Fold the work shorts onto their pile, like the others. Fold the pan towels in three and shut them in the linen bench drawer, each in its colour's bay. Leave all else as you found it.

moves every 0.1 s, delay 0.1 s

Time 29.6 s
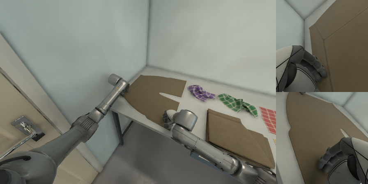C540 R552648348500600502489498599038t514523634i525578635m506578635r489578631e620623267 L475648423494600505465503406037t514475634i525422635m506422635r489422631e438615318 E509540

L499498499t500501500
hold
hold
hold
hold
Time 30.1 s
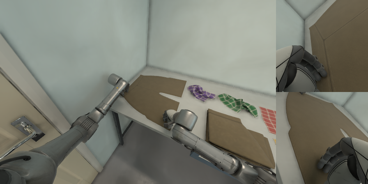C540 R552647348500600502489498599038t514524634i525578635m506578635r489578631e620623267 L474648423494600505465503406038t514476634i525422635m506422635r489422631e438615317 E509540

R499500499
R499501499 L500500499i500501500
L499501499
R500502499 L499503499
L499503499
Lt500500501
R499502500 L499503499
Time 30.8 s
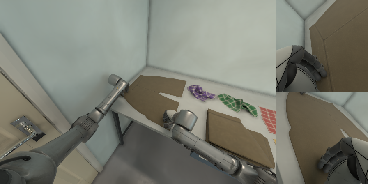C540 R552648348500600502489498599038t514524634i525578635m506578635r489578631e619623267 L474648423494600506465503406037t514476634i525422635m506422635r489422631e438616318 E509540

L499503499499500500500
Lt500501500
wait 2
Ri500499500
hold
Rt501503499m500498500r500498500 Lt500498500i500502500m500502500r500502500
R499502501t501505500i500496500m500495500r500495500 L500503501t501495500i500505500m500505500r500505500
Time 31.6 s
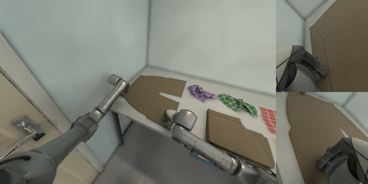C540 R552648348500600502489498599038t514524634i525577635m506578635r489578631e619623267 L474648423494600505465503406037t514476634i525422635m506422635r489422631e438615318 E509540

R499502502r500495500 L500503502r500505500
R499502503i500496500m500495500r500495500 L501503502t501495500i500505500m500505500r500505500
R499502503t501504500i500496500m500495500r500495500 L501503502t501496500i500505500m500505500r500505500
R499502503500500501500t501504500i500496500m500495500r500495500 L501503502t501496500i500505500m500505500r500505500
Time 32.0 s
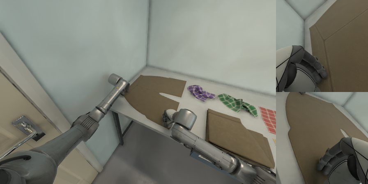C540 R552648350500600502489498599030t515527634i525573635m506572635r489572631e619623268 L475648425494600505465503406028t515472634i525427635m506428635r489428631e439615319 E509540

R499502503t501505500i500496500m500495500r500495500 L500503502t501495500i500505500m500505500r500505500
R500502503i500496500m500495500r500495500 L500503502t501495500i500505500m500505500r500505500
R500502503t501505500i500496500m500495500r500495500 L500503502t501495500i500505500m500505500r500505500
Rt501505500i500496500m500495500r500495500 L500503501t501494500i500505500m500505500r500505500
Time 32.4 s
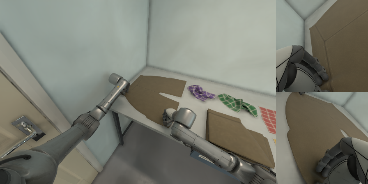C540 R551648351499600502489498599020t515531634i525568635m506567635r489566631e619622269 L475648426494600505465503406019t515468635i525433636m506433636r489434631e440614320 E509540

Rt501505500i500496500m500495500r500495500 Lt501494500i500506500m500506500r500505500
Rt501505500i500496500m500495500r500495500 Lt501493500i500506500m500506500r500505500
Rt501505500i500495500m500494500r500495500 Lt501493499i500506499m500506499r500505500
R500503499t501505500i500495500m500494499r500495500 L499503499t501492499i500507499m500507499r500505500
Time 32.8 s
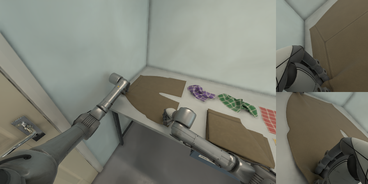C540 R551648351499600502489498599010t516536634i525563635m507562636r489559631e619622269 L476648426494600505465503406009t516464635i525439636m506439636r489441632e440613320 E509540

Rt501505500i500495500m500494499r500495500 Lt501497499i500506500m500507499r500505500
Rt501505500i500494500m500499499r500495500 Li499506500m500507499r500506500
Rt501506500i500494500r500496500 Lt501495499i499505499m500503499
Rt501506500i500492499 Lt502482495i498508496m499505497
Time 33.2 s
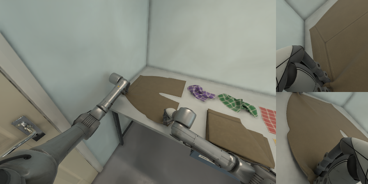C540 R551647352499600503489497599003t517540635i525559637m507559635r489554632e619622269 L476648426494600505465503406006t516465635i525443636m507443637r489447632e440613320 E509540

Rt501504499i499495498m500499500 Lt504470489i497514493m499509495
Rt502517494i497488496m499494498 Lt505463484i496518491m499511494
Rt503528488i495483493m499490496 Lt504465485
Rt504534484i495478491m499489495 Lt504466485
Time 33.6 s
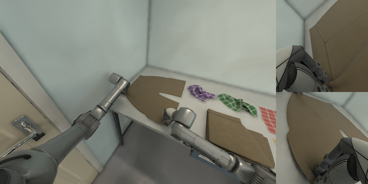C540 R551647352499600502489498599000t517541635i526557637m506559635r489552632e619622269 L476648426494600505465502406001t517461635i523443636m506444636r489449632e440613320 E509540

Rt504534484 Lt504466485
Rt504534484 Lt504466485
Rt504534484 Lt504466485
Rt504534484 Lt504466485
Rt504534484 L499502499t504466485
R500501499t504534484 L499501499t504466485
R501498500t504534484 L499499499t504466485
R502493502500501499500t504534484 L500495499t504466485
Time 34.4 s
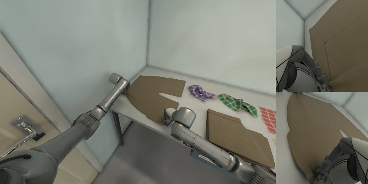C540 R551647351499600502489498599000t517541635i523557636m506557635r489552632e619622269 L476648426494600505465502406001t517460635i522443636m506444636r489449632e440613320 E509540

R503487504t504534484 L500492499t504466485
R503483505500501500500t504534484 L501488500t504466485
R504481505500501500500t504534484 L502487500t504466484i499520491
R504481504t504534484 L502487501t504466484
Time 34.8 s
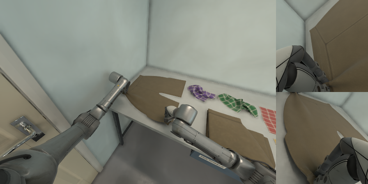C540 R553642353500600502490498599000t517541635i523557636m506557635r489552632e619620272 L476644426494600505465502406001t517460635i522443636m506444636r489449632e440612320 E509540

R504481505500501500500t504534484 L502489501t504466484
R504482506500502500500t504534484 L502490500t504467484
R505482506t504534484 L502491500t504467485
R505482506501502499500t504534484 L502491500t504467485
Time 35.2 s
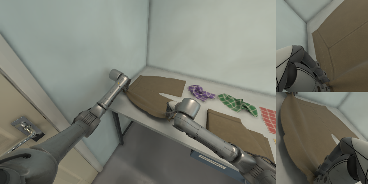C540 R554636355500600502492498600000t517541635i523557636m506557635r489552632e619617275 L477641426494600505465502406000t517460635i524443636m506444636r489449632e441611321 E509540

R505483506502502499500t504534484 L502491500501500500500t504467485
R505483506502502500500t504534484 L502491499502500499500t504467484
R505483507502502500500t504534484 L501492499t504467484
R505483507502502500500t504534484 L501492500501500500500t504467484
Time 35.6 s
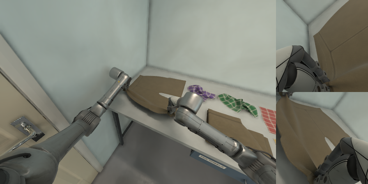C540 R557628359500600504494496600000t517541635i523557636m506557635r489552632e620614279 L478637427494600506465504406000t517460635i524443636m506444636r489449632e441610322 E509540

R505483508502503500500t504534484 L502492501501500500500t504467485m499511495
R506483508502503500500t504534484 L502493501502500499500t504467485
R506483508502502499500t504534484 L502493501t504467485
R505483508502502499500t504534484e503489510 L501493501t504467484
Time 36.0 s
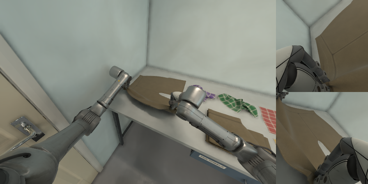C540 R559621362500600507498493600000t517541635i523557636m506558635r489552632e620612282 L479634428495600508465506406000t517460635i524443636m505444636r489449632e441609322 E509540

R505482508502502500500t504534484 L501493501501500499500t504467484
R506483508502502500500t504534484 L501494501502500499500t504467484
R506483508502502500500t504534484 L501493500t504467485
R505484508502502500500t504534484 L501494500501500500500t504467485
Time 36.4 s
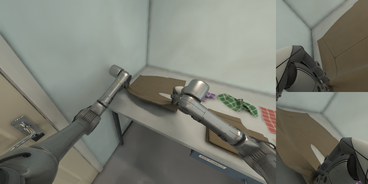C540 R562614367501600509501491600000t517541635i523557636m506558635r489552632e621607286 L479632429496599510466508406000t517460635i524443636m505444636r489449632e441609323 E509540

R505483508502503500500t504534484 L502494501502500500500t504467485
R506484509502503500500t504534484 L502495501502500499500t504467484
R506484510502502500500t504534484 L502495501t504467484
R505483509502502499500t504534484 L501495501501500499500t504467484
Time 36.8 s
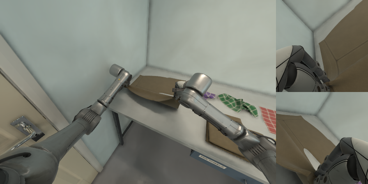C540 R564608371501599512505488599000t517541635i523557636m506558635r489552632e621604289 L480630429496599512466510407000t517460635i524443636m505444636r489449632e442608323 E509540

R505483509502502499500t504534484 L501495501t504467485
R506484509502502500500t504534484 L501496501502500500500t504467485
R507485509502502500500t504535484 L501496501502500500500t504467485
R507487509502502500500t504535484 L502497501t504467485
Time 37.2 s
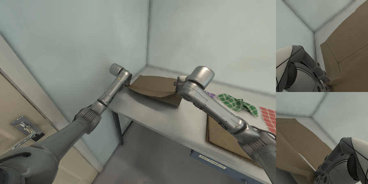C540 R567601375502599514507486599000t517541635i523557636m506558635r489552632e620600292 L481628430497599513466512407000t517459635i524443636m505444636r489449632e442608324 E509540

R506488508502502500500t504535484 L502498501501500499500t504467485
R504491505502502500500t504535484 L501498500t504467484
R502494503t504535484 L500498500501500500500t504467484
R501496501t504535484 Lt504467485
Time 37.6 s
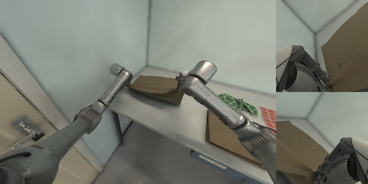C540 R569596379502599517511483598000t517541635i523557636m506558635r489552632e620597294 L482628431498599515466513407000t517460635i524443636m505444636r489449632e443608324 E509540

Rt504535484 Lt504467485
Rt504535484 Lt504467485
Rt504535484 Lt504467485
Rt504535484 Lt504467485
Rt504535484 Lt504467485
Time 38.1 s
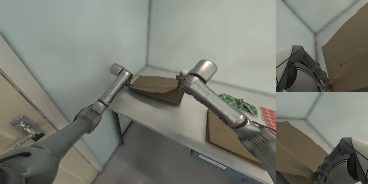C540 R569596380502599517511483598000t517541635i523557636m506558635r489552632e620597294 L482628432498599515466514407000t517459635i524443636m505444636r489449632e443608324 E509540

Rt504535484 Lt504467485
Rt504535484 Lt504467485 B503499500
Rt504535484 Lt504467485 B511496500
Rt504535484 Lt504467485 B520493500
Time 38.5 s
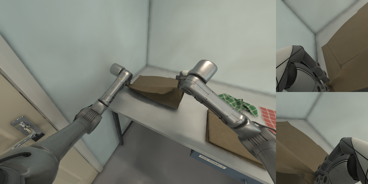C540 R569596380502598517511483598000t517541635i523557636m506558635r489552632e620597295 L482627432498599515466514407000t517459635i524443636m505444636r489449632e443608324 E509540

Rt504535484 Lt504467485 B528490500
Rt504535484 Lt504467485 B535487499
Rt504535484 Lt504467485 B541485499
Rt504535484 Lt504467485 B545483499
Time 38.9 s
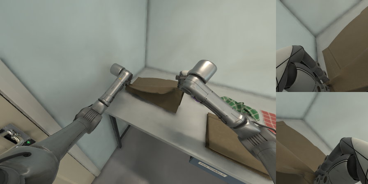C540 R569596380502599517511483598000t517541635i523557636m506558635r489552632e622597297 L482628432498599515466514407000t517459635i524443636m505444636r489449632e444607326 E509540

Rt504535484 Lt504467485 B548482500
Rt504535484 Lt504467485 B550482500
Rt504535484 Lt504467485 B549482499
Rt504535484 Lt504467485 B546483499
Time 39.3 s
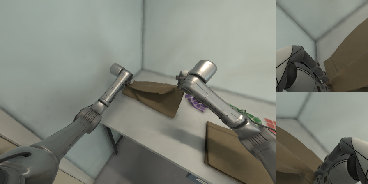C540 R569596380502599517511483598000t517541635i523557636m506558635r489552632e620597295 L482628432498599515466514407000t517459635i524443636m505444636r489449632e443607324 E509540

Rt504535484 Lt504467485 B543484499
Rt504535484 Lt504467485 B537486500
Rt504535484 Lt504467485 B530489500
Rt504535484 Lt504467485 B522492500
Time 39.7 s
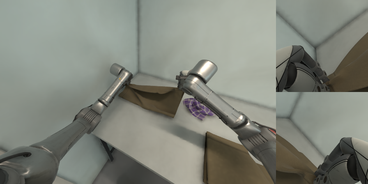C540 R569596379502599517511483598000t517541635i523557636m506558635r489552632e620597295 L482628431497599515466513407000t517459635i524443636m505444636r489449632e443608324 E509540

Rt504535484 Lt504467485 B513495499
Rt504535484 Lt504467485
Rt504535484 Lt504467485
Rt504535484 Lt504467485
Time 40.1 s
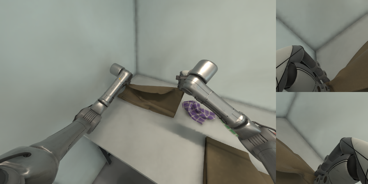C540 R569596379502599517511483598000t517541635i523557636m506558635r489552632e620597294 L482628431498599515466514407000t517459635i524443636m505444636r489449632e442608323 E509540

Rt504535484 Lt504467485
Rt504535484 Lt504467485
Rt504535484 Lt504467485
Rt504535484 Lt504467485
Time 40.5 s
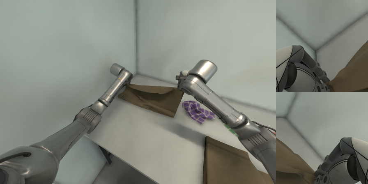C540 R569596380502599517511483598000t517541635i523557636m506558635r489552632e620597294 L482628432498599515466514407000t517459635i524443636m505444636r489449632e443607324 E509540

Rt504535484 Lt504467485
Rt504535484 Lt504467485
Rt504535484 Lt504467485
Rt504535484 Lt504467485
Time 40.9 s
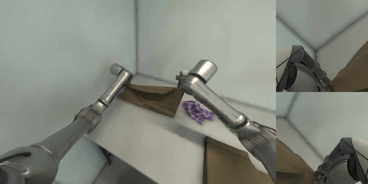C540 R569596380502599517511483598000t517541635i523557636m506558635r489552632e620597294 L482628432498599515466514407000t517459635i524443636m505444636r489449632e443608324 E509540

R500499500t504535484 Lt504467485
R501501501t504535484 L500499499t504467485
R502503504499501500500t504535484 L500500500t504467485
R504506507499502500500t504535484 L500500501499501500500t504467485
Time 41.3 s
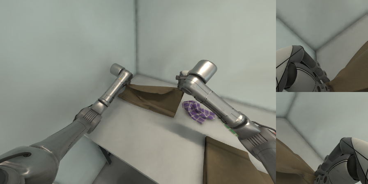C540 R570597381502599517511483598000t517541635i523557636m506558635r489552632e620597294 L482628432498599515466514407000t517459635i524443636m505444636r489449632e443608324 E509540

R505507510498502500500t504535484 L499501501498501501500t504467485
R506509513498502500500t504535484 L499502501t504467485
R507510514498503501500t504535484 L500503502498501501500t504467484
R507511514498503501500t504535484 L500503502t504467484
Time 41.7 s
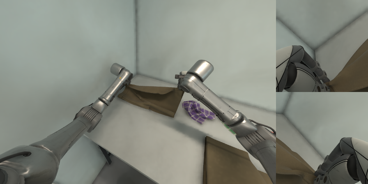C540 R572601386502599513514486598000t517541635i523557636m506558635r489552632e619597295 L482629433497599513465511407000t517460635i524443636m505444636r489449632e443606325 E509540

R507511514498503500500t504535484 L500503502499501501500t504467485
R506511513498502500500t504535484 L500503502498501501500t504467485
R506511512498503501500t504535484 L500502502t504467485
R506511512498503501500t504535484 L500502501498500500500t504467484
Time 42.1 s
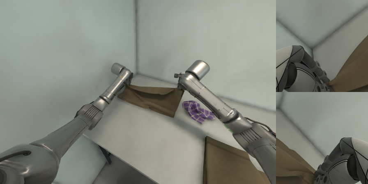C540 R575606392502600509518491598000t517541635i523557636m506558635r489552632e617597297 L482631434496599510463508407000t517460635i524443636m505444636r489449632e445604326 E509540

R505510512498503500500t504535484 L501503501498501501500t504467484
R506510511498503500500t504535484 L500503502t504467485
R506511511498502500500t504535484 L500503502499501501500t504467485
R506512511498502500500t504535484 L500503501498501500500t504467485
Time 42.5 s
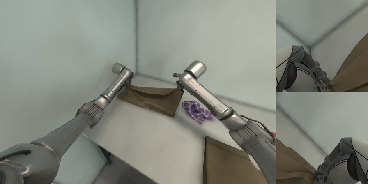C540 R578611397501600505522495597000t517541635i523557636m506558635r489552632e614597299 L482633435495600508462505408000t517460635i524443636m505444636r489449632e446602328 E509540

R506512511498503500500t504535484 L500503501498501500500t504467484
R506512511498503500500t504535484 L499503501498500501500t504467484
R505512511499503501500t504535484 L499503502t504467484
R504513510498503501500t504535484 L500504501499501501500t504467485
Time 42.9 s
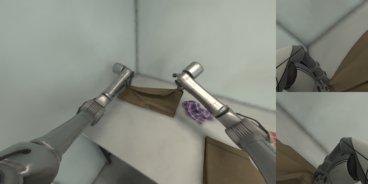C540 R580618403500600501526499596000t517541635i523557636m506558635r489552632e610596302 L482635436494600505462502408000t517459635i524443636m505444636r489449632e448599329 E509540

R504514509498503501500t504535484 L500504501499501501500t504467485
R505514509498504501500t504535484 L500504501499501500500t504467485
R505514509497505501500t504535484 L499504500499501500500t504467485
R504514510497504501500t504535484 L499504500499501501500t504467484
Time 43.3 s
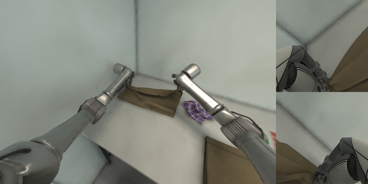C540 R582624407499600497531503595000t517541635i523557636m506558635r489552632e608596304 L483637437493600503460500408000t517460635i524443636m505444636r489449632e449597330 E509540

R504513510498504501500t504535484 L500505501499501501500t504467484
R504514509497505501500t504535484i498479491 L501505501t504467484
R504515508497505501500t504535484 L501504500499501500500t504467485
R504515508498504501500t504535484 L500504500t504467485
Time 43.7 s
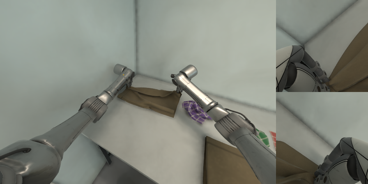C540 R584630412496600492537509592000t517541635i523557636m506558635r489552632e602595307 L483640438492600502459498409000t517459635i524443636m505444636r489449632e451596331 E509540

R504516508497504501500t504535484 L499504500499501501500t504467485
R504516508497504501500t504535484 L499505500t504467485
R504515508498504501500t504535484 L499505500t504467484
R503514506498504500500t504535484 L499504500499501500500t504467484
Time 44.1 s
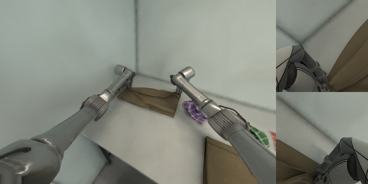C540 R585638416494599488542514590000t517542635i523557636m506558635r489552632e596593311 L483642439491600500458497409000t517460635i524443636m505444636r489449632e453594332 E509540

R502511505498504500500t504535484 L499503499t504467484
R502508503499503500500t504535484 L499502498t504467485
R501505501t504535484 L499502498t504467485
R500501499500501500500t504535484 Lt504467485
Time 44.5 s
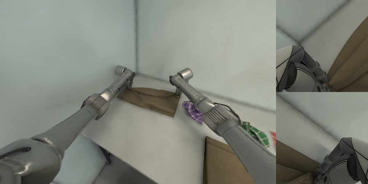C540 R586643418492599485546517587000t517541635i523557636m506558635r489552632e590590314 L483644439492600499458496409000t517459635i524442636m505444636r489449632e454592332 E509540

Rt504535484 Lt504467485
R500499498500500500500t504535484 Lt504467485
Rt504535484 Lt504467484
Rt504535484 Lt504467484
Rt504535484 Lt504467485
Rt504535484 Lt504467485
Rt504535484 Lt504467485
R500499497t504535484 Lt504467485
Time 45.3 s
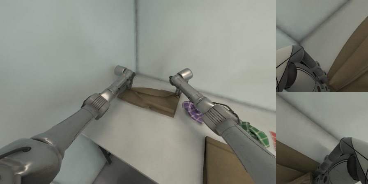C540 R586643418492599485546517587000t517541635i524557636m506558635r489552632e589590314 L483644439492600499458496409000t517459635i524442636m505444636r489449632e454592333 E509540

Rt504535484 Lt504467485
Rt504535484 Lt504467485
Rt504535484 Lt504467484
Rt504535484 Lt504467485i497520491
Rt503527488i498486494m500495497r500504500 Lt503474489i498514494m501505496r500495501
Rt499504496i501505500m501509500r499518502 Lt499496497i501495499m502490499r499482501
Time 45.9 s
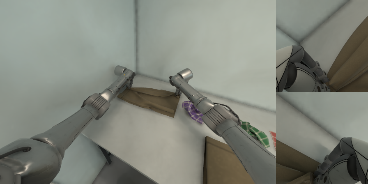C540 R587643418492599485547517587000t517541635i524557636m506558635r489552632e590590314 L483644439492600499458496409000t517460635i524442636m505444636r489449632e454592333 E509540

Rt497481499i502521499m501522500r500528500 Lt497518500i501483500m501479500r500469502
Rt496475500i501522500m500519500r500522500 Lt496523500i500480500m500476500r500479500
Rt496476501i500516499m500515500r500510498 Lt496526500i500480499m500482500r500491498
Rt498490500i500509499m500507500r500507499 Lt498514499i500489499r500494498
